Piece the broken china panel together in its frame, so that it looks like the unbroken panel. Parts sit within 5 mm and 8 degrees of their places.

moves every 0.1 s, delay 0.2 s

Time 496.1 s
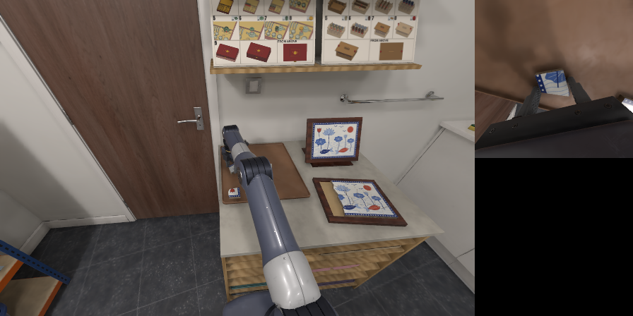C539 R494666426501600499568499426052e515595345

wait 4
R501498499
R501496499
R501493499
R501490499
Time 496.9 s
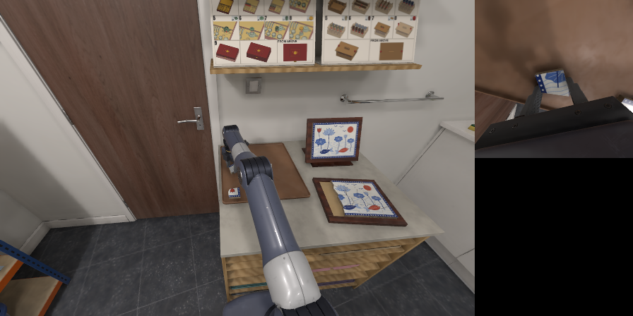C539 R494666426501600499568499426051e515595345

R501489499
R500489499
R500493498
hold
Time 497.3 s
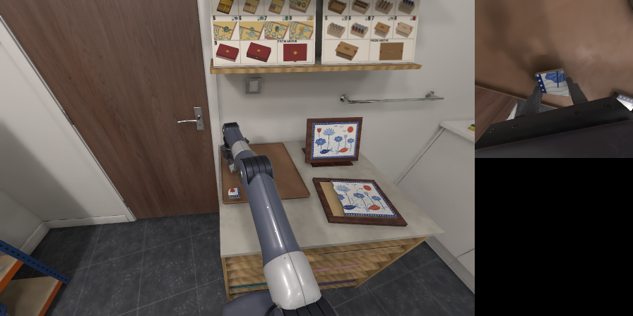C539 R494662426500600500568499426051e515593344

hold
hold
R502497500500499500500
R503494499
R506492496500498500500
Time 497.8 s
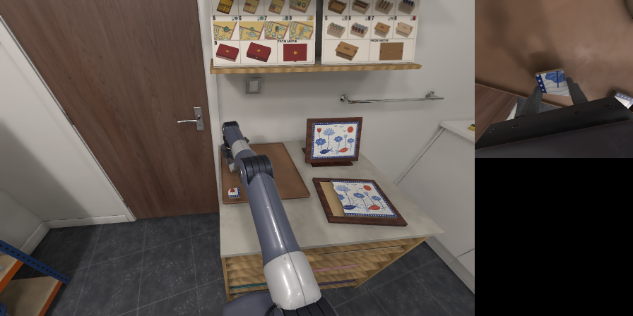C539 R494661426501600499568499427051e515593344

R511490494500496500500
R518488492500495500500
R525489489500495500500
R530490485500494500500
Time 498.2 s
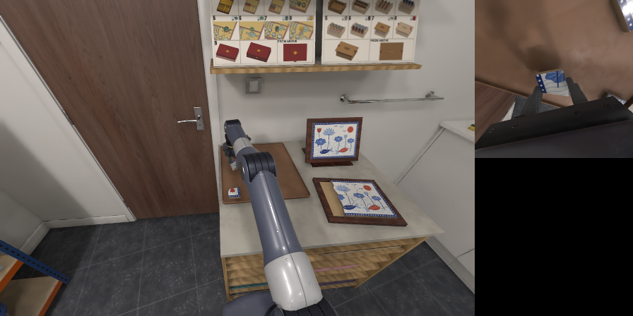C539 R499657424501600499572499430051e518586342

R534491483500492500500
R538492482500491500500
R539493482500491500500
R539493481500492500500
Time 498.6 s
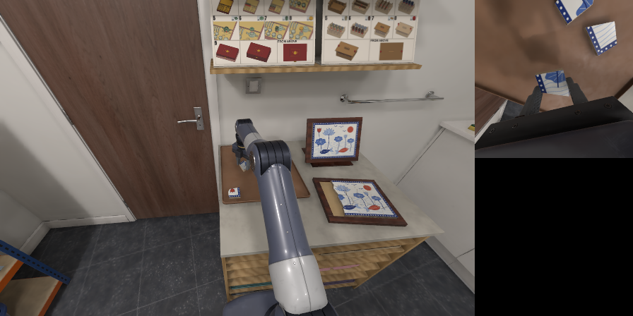C539 R513654417500600500579499439051e525572336

R538494480500492500500
R538494480500491500500
R538494481500491499500
R537496481500491499500
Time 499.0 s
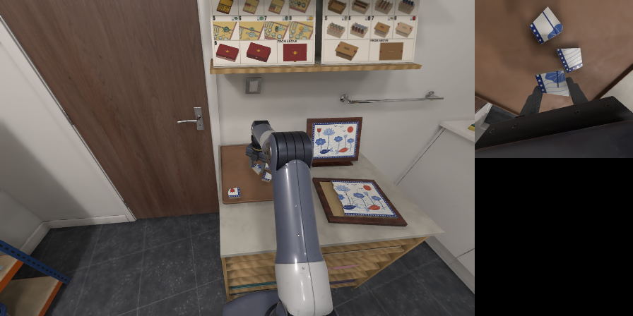C539 R530652409500600500587500450051e534562330

R536497481499491500500
R536497480499492500500
R537497480500492500500
R538499480500491500500
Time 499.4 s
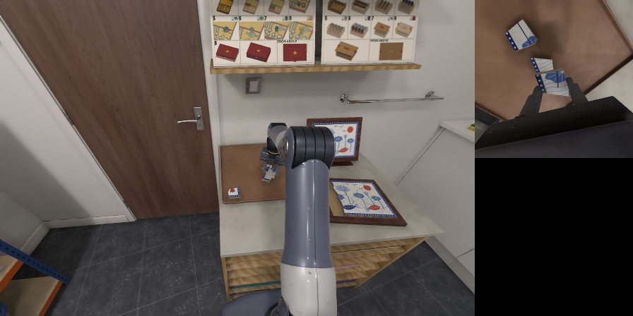C539 R546651401500600500593499462051e541556324

R540501480500491500500
R540501480500491499500
R539500480500491499500
R539500479500491500500
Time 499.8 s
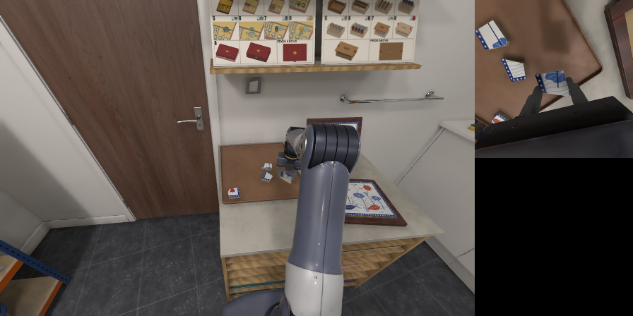C539 R563651392501600500597499475051e548552319

R538500478500492500500
R539502480500492500500
R540503482500491500500
R538504483500492499500
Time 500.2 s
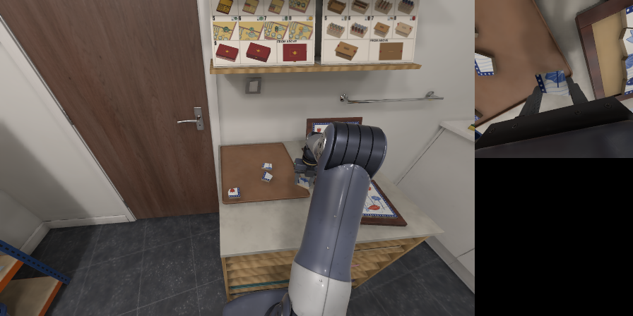C539 R580652384500600500599500489051e556550315

R534505483500493499500
R529504485
R526502487
R522501488
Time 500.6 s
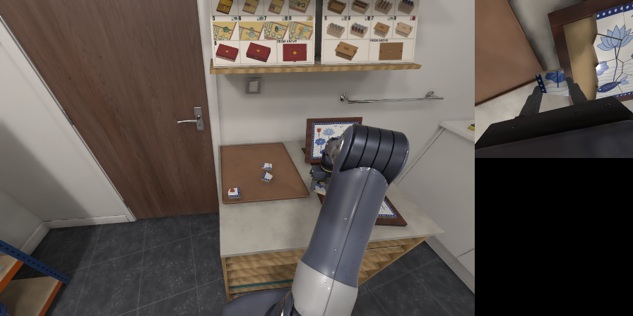C539 R596654377501600500600499499051e563551312

R520502489
R516504491
R514504493
R512504494
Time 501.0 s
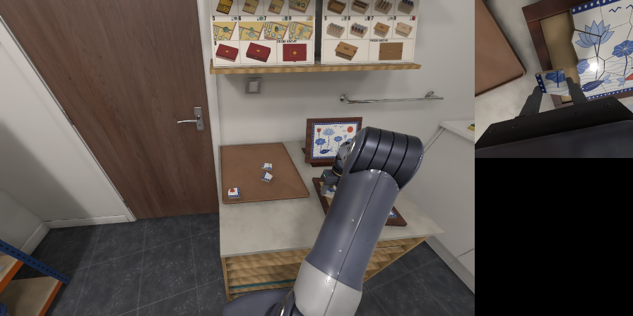C539 R605655372501600500600499498051e567552311

R510505494
R506505496
R504505497
R503504498
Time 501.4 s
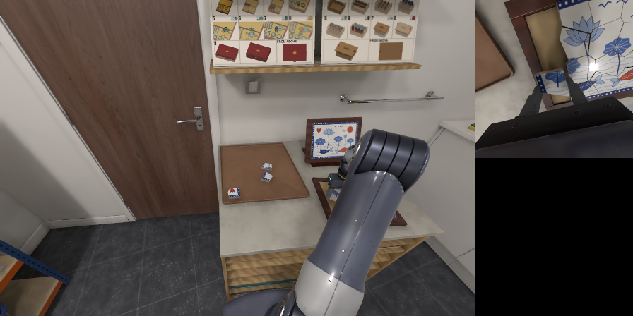C539 R609658370501600500600499498051e570553311

R502503499
hold
R500500499
R500499499500499500500
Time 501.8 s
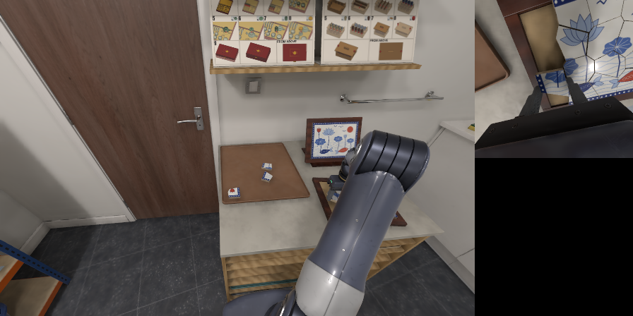C539 R610660370501600500600499498051e570554311

hold
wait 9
R499500500
hold
hold
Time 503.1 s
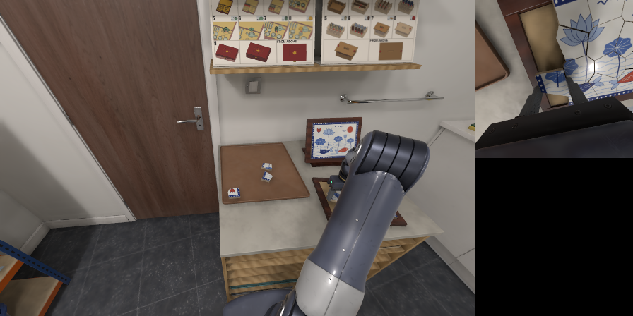C539 R610660370501600500600499499051e571554311

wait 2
R499500499
R499501499
R500503500
R500504500
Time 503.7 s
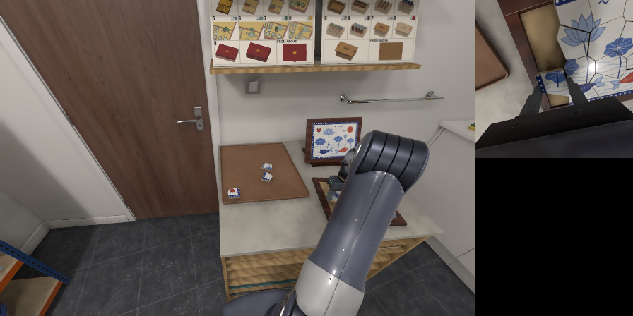C539 R610660370501600500600499499051e570554312

R500503499
R501502499
R501502499
R501502499
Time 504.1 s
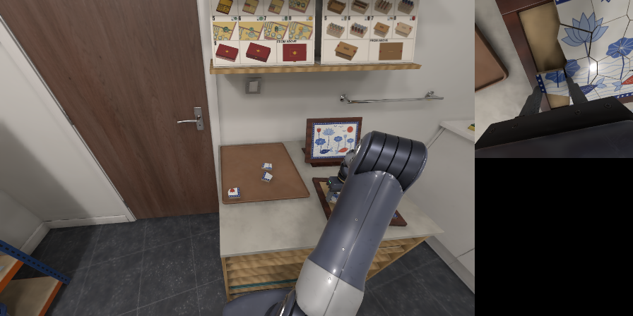C539 R610662370501600500600499499051e571555312

hold
hold
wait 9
R499499500500500500514
R499499499500500500509
